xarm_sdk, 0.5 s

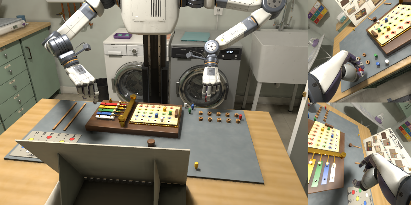R 559 -181 1022, 0 1 -100, 54 84 0, 30, tips 15 16 124, 15 77 125, 6 44 74, -10 40 66, -22 39 59. L 326 284 929, 0 0 -100, -100 3 0, 4, tips 15 -37 124, 24 -55 125, 6 -57 126, -10 -43 56, -22 -42 51. Base. Camera 1418 181 1490, -87 -11 -48, -12 99 -2
right.set_servo_cartesian([558.5, -180.6, 1022.0, 179.8, -0.2, 147.5])
right.set_gripper_position(264)
right.move_thumb(15.4, 15.7, 123.8)
right.move_index(15.1, 77.5, 125.1)
right.move_middle(6.4, 43.7, 74.0)
right.move_ring(-9.7, 40.0, 66.0)
right.move_little(-21.6, 38.9, 59.3)
left.set_servo_cartesian([326.3, 284.2, 928.8, -179.9, 0.0, -91.6])
left.set_gripper_position(36)
left.move_thumb(14.9, -36.7, 124.3)
left.move_index(23.9, -54.5, 125.4)
left.move_middle(5.8, -57.0, 126.0)
left.move_ring(-10.4, -42.9, 56.2)
left.move_little(-21.8, -41.6, 51.3)
base.move(0.0, 0.0, 0.0)

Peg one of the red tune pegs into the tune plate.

right.set_servo_cartesian([558.6, -180.6, 1022.0, 179.8, -0.2, 147.5])
right.set_gripper_position(261)
right.move_thumb(15.8, 15.7, 123.9)
right.move_middle(6.5, 43.4, 73.3)
right.move_ring(-9.8, 40.2, 65.9)
right.move_little(-21.4, 39.3, 59.2)
left.set_servo_cartesian([347.0, 238.4, 966.1, -179.8, -0.1, -90.4])
left.set_gripper_position(0)
left.move_thumb(14.5, -44.8, 121.7)
left.move_index(23.0, -51.1, 124.2)
left.move_middle(5.7, -51.5, 123.7)
left.move_ring(-10.6, -43.3, 55.9)
left.move_little(-21.1, -40.7, 51.9)
base.move(0.0, -0.1, 0.0)
